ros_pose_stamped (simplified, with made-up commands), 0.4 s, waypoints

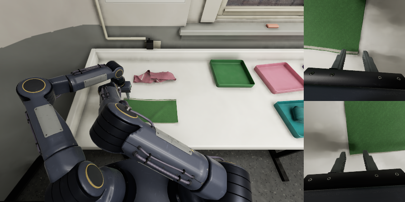R 415 175 43, 0 -5 -100, -4 -100 5, 42. L 547 170 41, 0 -5 -100, 4 100 -5, 41. Base. Head 0 56. Camera 44 3 749, 56 0 -83, 0 -100 0
right_pose: {position: {x: 0.4155, y: 0.1754, z: 0.0427}, orientation: {x: 1.000, y: -0.018, z: -0.001, w: 0.024}}
right_gripper: {position: 0.0419}
left_pose: {position: {x: 0.5467, y: 0.1700, z: 0.0415}, orientation: {x: -0.021, y: -0.999, z: 0.025, w: 0.000}}
left_gripper: {position: 0.0410}
base: {forward: 0.0000, left: 0.0000, turn_left: 0.000}
head: {pan: 0.001, tilt: 0.979}

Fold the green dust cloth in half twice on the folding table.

right_pose: {position: {x: 0.4156, y: 0.1752, z: 0.0426}, orientation: {x: 1.000, y: -0.018, z: -0.001, w: 0.024}}
left_pose: {position: {x: 0.5467, y: 0.1696, z: 0.0417}, orientation: {x: -0.020, y: -0.999, z: 0.025, w: 0.000}}
left_gripper: {position: 0.0406}
head: {pan: 0.000, tilt: 0.979}
